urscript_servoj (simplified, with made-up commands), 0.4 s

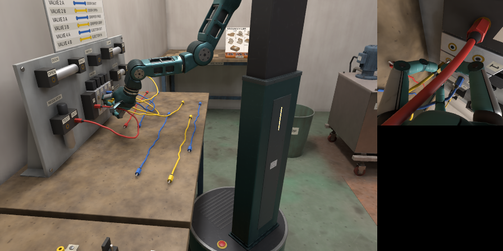R joints -75 23 66 -14 -71 69, 348 473 904, 83 25 -49, 53 -7 85, 11, tips 0 -15 138, 9 5 135, -14 8 138. Torso joints 786. Base. Camera -690 864 1290, 71 -56 -42, -62 -78 -2
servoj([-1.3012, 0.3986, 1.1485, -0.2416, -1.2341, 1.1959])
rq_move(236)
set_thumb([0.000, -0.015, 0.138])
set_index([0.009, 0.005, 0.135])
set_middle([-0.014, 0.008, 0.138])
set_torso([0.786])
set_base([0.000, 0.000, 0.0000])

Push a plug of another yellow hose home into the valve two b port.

servoj([-1.2965, 0.4012, 1.1407, -0.2392, -1.2281, 1.1906])
rq_move(255)
set_thumb([0.000, -0.012, 0.136])
set_middle([-0.009, 0.006, 0.135])
set_base([0.000, 0.000, -0.0001])
